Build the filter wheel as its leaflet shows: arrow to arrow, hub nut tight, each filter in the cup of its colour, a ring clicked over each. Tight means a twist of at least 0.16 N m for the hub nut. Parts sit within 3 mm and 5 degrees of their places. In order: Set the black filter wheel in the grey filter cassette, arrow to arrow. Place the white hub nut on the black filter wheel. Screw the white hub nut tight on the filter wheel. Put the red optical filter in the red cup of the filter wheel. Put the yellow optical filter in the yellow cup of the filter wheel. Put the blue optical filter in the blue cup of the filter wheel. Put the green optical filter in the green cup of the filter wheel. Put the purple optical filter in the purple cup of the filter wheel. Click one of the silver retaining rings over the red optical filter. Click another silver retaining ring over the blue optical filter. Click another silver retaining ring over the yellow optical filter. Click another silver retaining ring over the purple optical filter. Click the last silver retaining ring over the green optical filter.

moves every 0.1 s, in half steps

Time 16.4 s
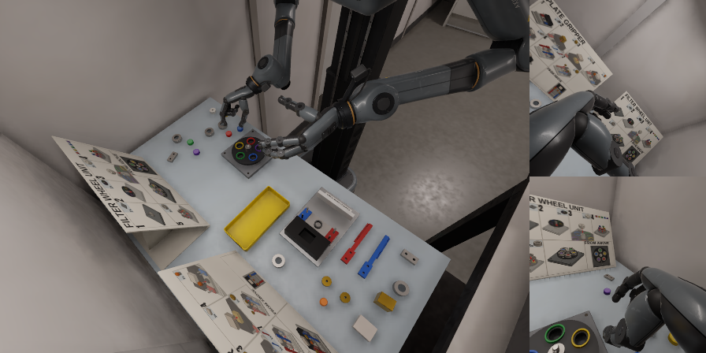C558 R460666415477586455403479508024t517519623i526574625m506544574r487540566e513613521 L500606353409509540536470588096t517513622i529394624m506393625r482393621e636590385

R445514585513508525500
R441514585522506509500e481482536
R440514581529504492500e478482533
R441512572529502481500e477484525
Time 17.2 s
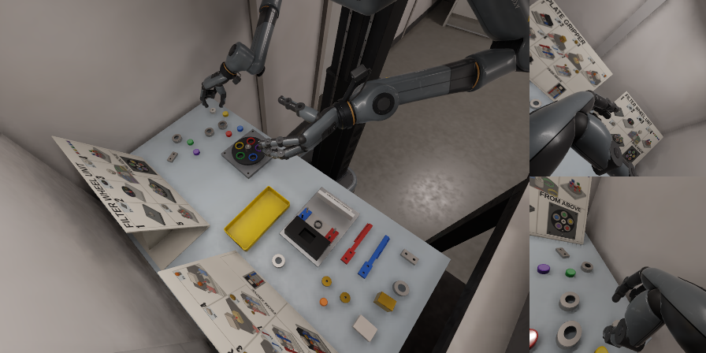C558 R437673447487599489401487503024t517518623i526574625m506544574r487540566e503607532 L500606353409509540536470588096t517513622i529394623m506393625r482393621e636590385

R460540548522502477500e464496496
R474546535512502487500e476500492
R488544519505500496500
R498528507
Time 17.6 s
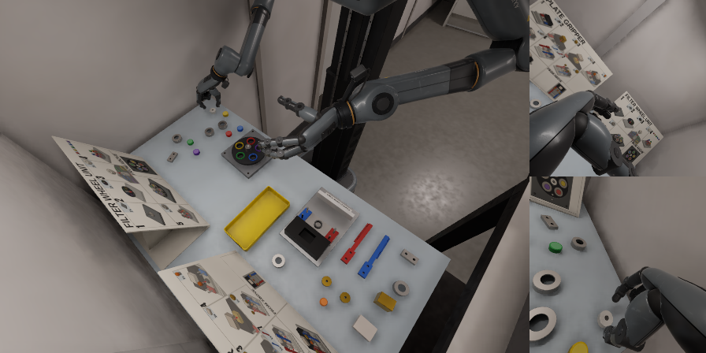C558 R431682455498600499400498502024t517518623i526574625m506544574r487540566e498606530 L500606353409509540536470588096t517513622i529394623m506393625r482393621e636590385

hold
hold
hold
hold
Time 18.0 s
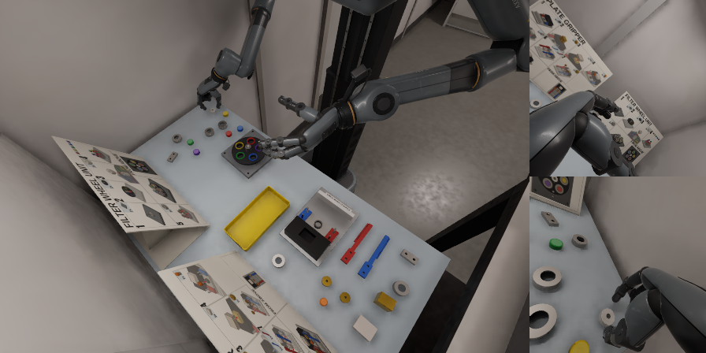C558 R431683455498600500400498502024t517518623i526574625m506544574r487540566e498606530 L500606353409509540536470588096t517513622i529394623m506393625r482393621e636590385

R500504500
R500508500
R502510499
R502510499
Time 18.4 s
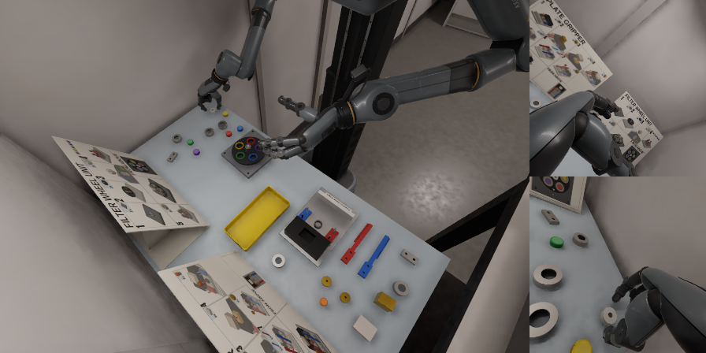C558 R431685455498600499400498502024t517518623i526574625m506544574r487540566e498607530 L500606353409509540536470588096t517513622i529394623m506393625r482393621e636590385

R501510502
R501510502
R500510500
R500510500
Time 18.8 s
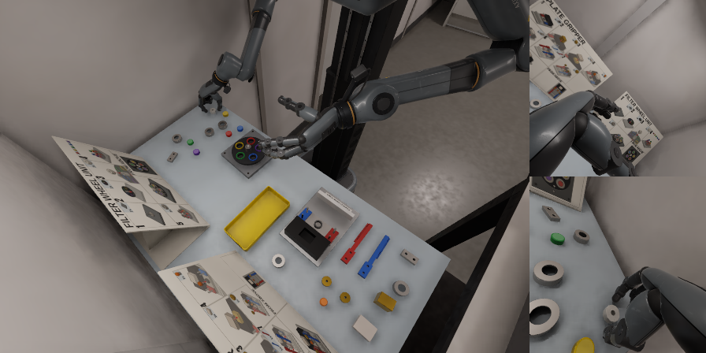C558 R431687455498600500400498502024t517518623i526574625m506544574r487540566e498607529 L500606353409509540536470588096t517513622i529394624m506393625r482393621e636590385

R500510500
R500510500
R500510500
R500500500
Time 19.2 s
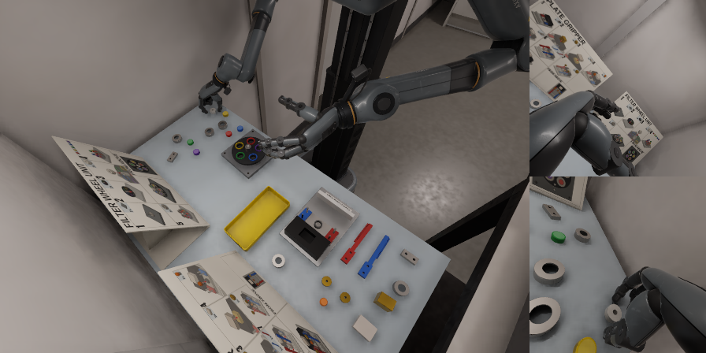C558 R431689455498600499400498502024t516518623i526574625m506544574r487540566e498608528 L500606353409509540536470588096t517513622i529394623m506393625r482393621e636590385

R501500502
hold
R500500500
hold
Rt500500501
Rt500503500i500498500
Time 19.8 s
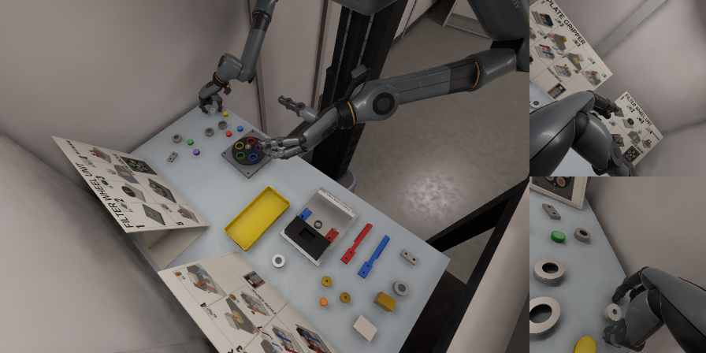C558 R431688455498600500400498502024t517518624i526574625m506544574r487540566e499608528 L500606353409509540536470588096t517513622i529394623m506393625r482393621e636590385

R502498499t500505500i500496500
R502498499t500505500
R502498499t500504500i500496500
Rt500504500i500496500
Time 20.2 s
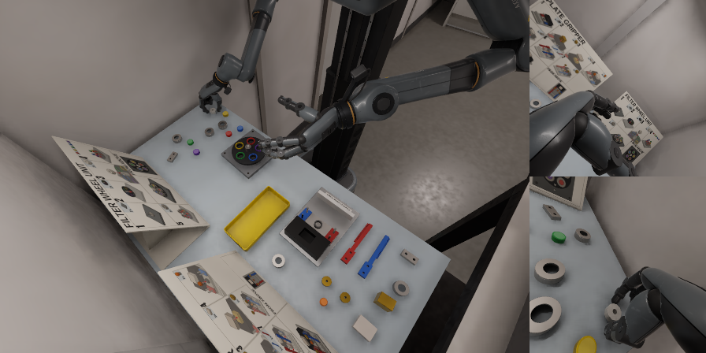C558 R432688455498600500400498502017t517523624i526570625m506544574r487540566e499608528 L500606353409509540536470588096t517513622i529394624m506393625r482393621e636590385

Rt500504500
Rt500504500i500496500
Rt500504500i500497500
Rt500504500i500496500
Rt500502500i500499500
Rt501506498i500494498m500500498r500500498
Rt501511497i499489497m500500497r500500497
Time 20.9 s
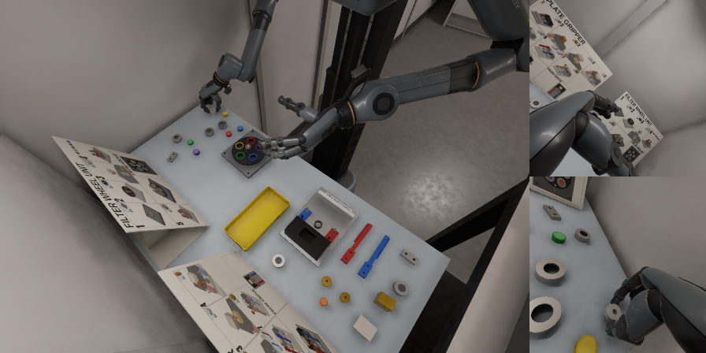C558 R432688455498600500400498502010t517528623i525566625m506544574r487540566e499608528 L500606353409509540536470588096t517513622i529394623m506393625r482393621e636590385

Rt501512496i499488496
Rt501512497m500500497r500500497
Rt502512497i499488497m500500497r500500497
R500496500t503512497m500500497
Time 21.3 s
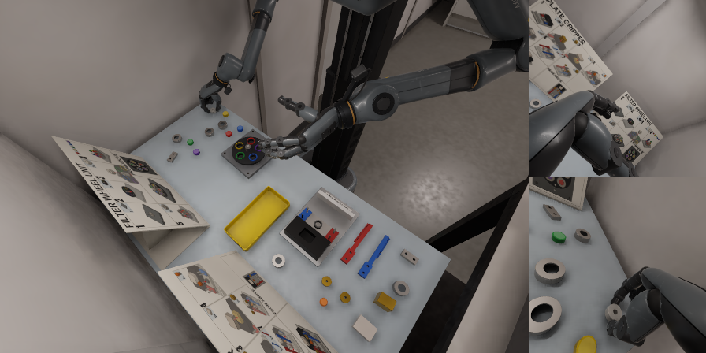C558 R432688455498600500400498502009t515529623i525565625m506544570r487540562e499608528 L500606353409509540536470588096t517513622i529394623m506393625r482393621e636590385

R500478500m500500497r500500497
R503456497
R514438480495494504500i499488496m500500497r500501497
R525432463491488510500
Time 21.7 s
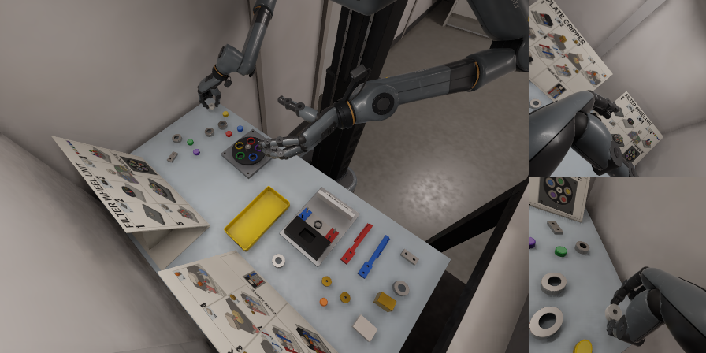C558 R434678452496600497400495499009t516529623i525565625m506544566r487541559e500606531 L500606353409509540536470588096t517513622i529394624m506393625r482393621e636590385

R536446453486482515500e513492519
R542464445483478519500m500501498r500501499e514492514
R544478440481476519500e515496507
R547482436482474521500e515502501
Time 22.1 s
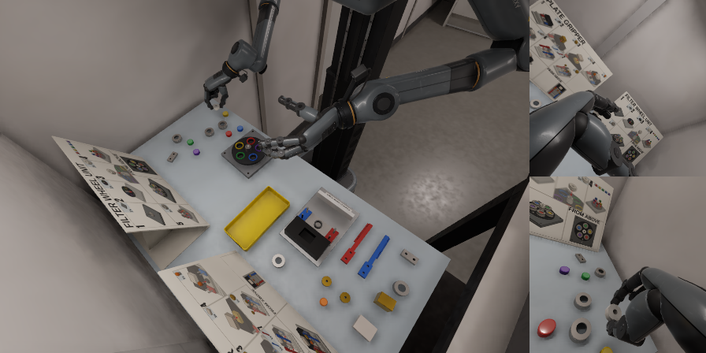C558 R442670440483597483403481485010t516528623i525565625m506545564r487542557e503605534 L500606353409509540536470588096t517513622i529394623m506393625r482393621e636590385

R552484431484472521500t504512497m500500499r500501499e511506496
R556482425490470519500e504508488
R556480419498468513500e491514476
R555480415508468504500e481518464
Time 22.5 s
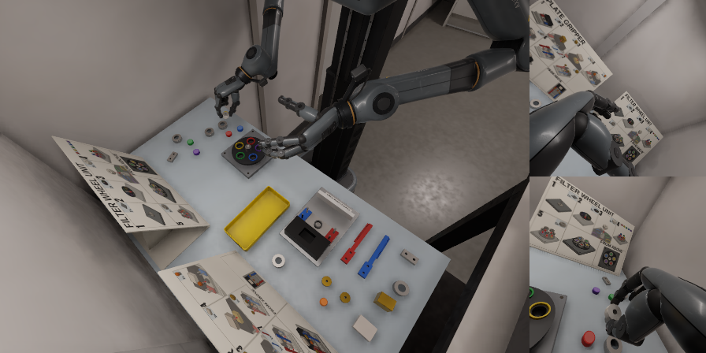C558 R454666423477594475412469465010t517528623i525565625m506545564r486543557e504607531 L500606353409509540536470588096t517513622i529394623m506393625r482393621e636590385

R551478416516470497500e473520454
R546480422520472491500e470520447
R544484427523472488500e468520439
R544490431524474485500e468518433
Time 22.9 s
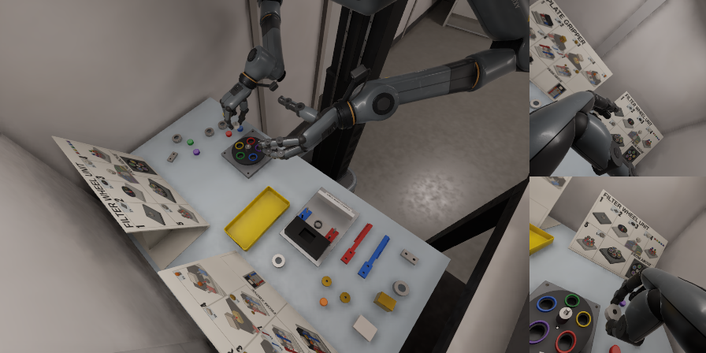C558 R465662407487598486420482443010t517528623i525565625m506545564r486543557e498612519 L500606352409509540536470588096t517513622i529394623m506393625r482393621e636590385

R542500432524476483500e470516428
R539512437519478483500e474512428
R527526456512486487500
R515534476506494494500
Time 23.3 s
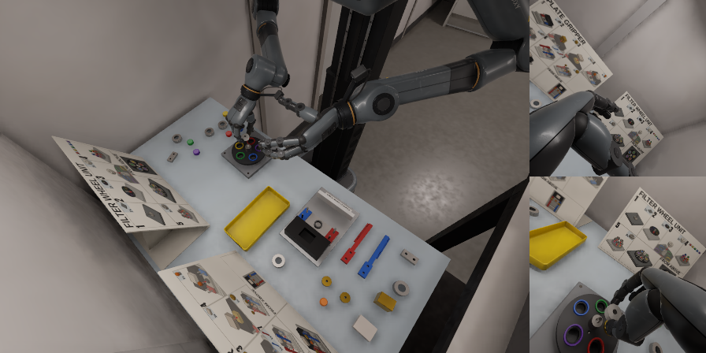C558 R472666396498600498427497432010t517528623i525565625m506545564r486543557e493614505 L500606352409509540536470588096t517513622i529394623m506393625r482393621e636590385

R506524492
R502508499500498500500
hold
hold
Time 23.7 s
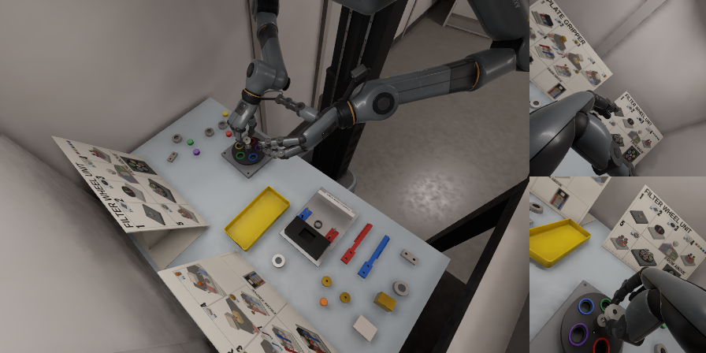C558 R473668395499600498428498431010t517528623i525565625m506545564r486543557e493615503 L500606353409509540536470588096t517513622i529394624m506393625r482393621e636590385

hold
R498504501
R499508503
R499510504
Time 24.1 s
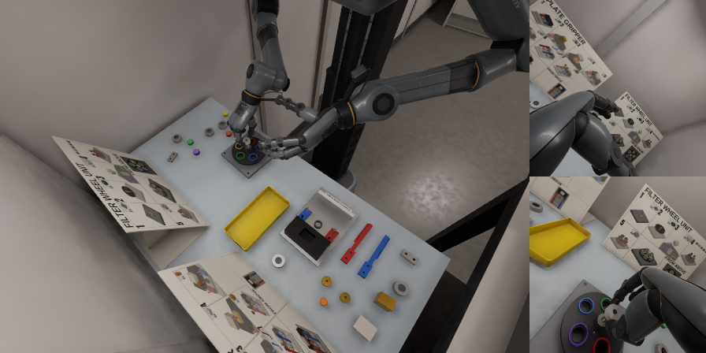C558 R473669396499600498428498431010t517528623i525565625m506545564r486543557e493615504 L500606352409509540536470588096t517513622i529394623m506393625r482393621e636590385

R499512503
R499512503
R500510500
R500510500
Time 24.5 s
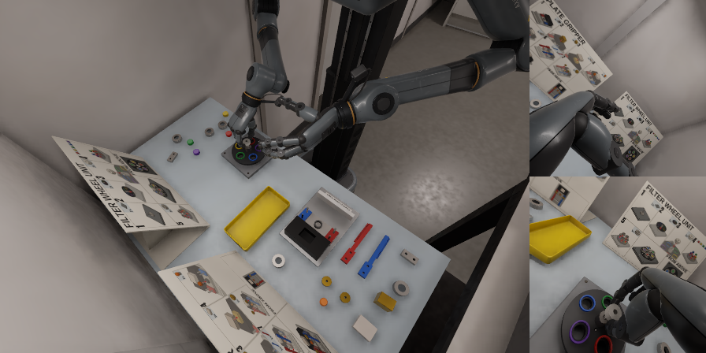C558 R473672396499600498428498431010t517528623i525565625m506545564r486543557e494615504 L500606353409509540536470588096t517513622i529394624m506393625r482393621e636590385

R500512500
R500498500
R502496499
hold
